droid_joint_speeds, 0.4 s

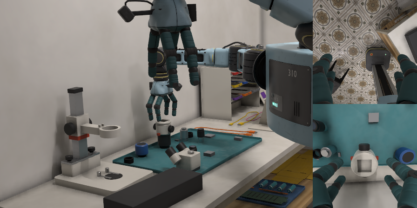R joints 96 111 -93 79 88 -92 -67, 242 -688 132, 0 0 -100, 82 58 0, 76, tips 18 -46 131, 19 46 131, -19 46 131, -19 -46 131. L joints 132 34 -103 66 -62 115 -56, 495 237 430, 0 0 -100, 0 -100 0, 112, tips 19 66 131, 19 -66 131, -19 -66 131, -19 66 131. Torso joints 625. Base. Camera 773 1108 567, -27 -94 -20, -96 28 -5

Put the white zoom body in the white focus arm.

[-0.04, -0.01, -0.11, -0.02, 0.04, 0.13, 0.00, 0.32, 0.000, 0.000, 0.000, 0.000, 0.000, 0.000, 0.000, 0.000, 0.000, 0.000, 0.000, 0.000, 0.00, 0.00, 0.00, 0.00, 0.00, 0.00, 0.00, 0.00, 0.000, 0.000, 0.000, 0.000, 0.000, 0.000, 0.000, 0.000, 0.000, 0.000, 0.000, 0.000, 0.000, 0.000, 0.000, 0.000]
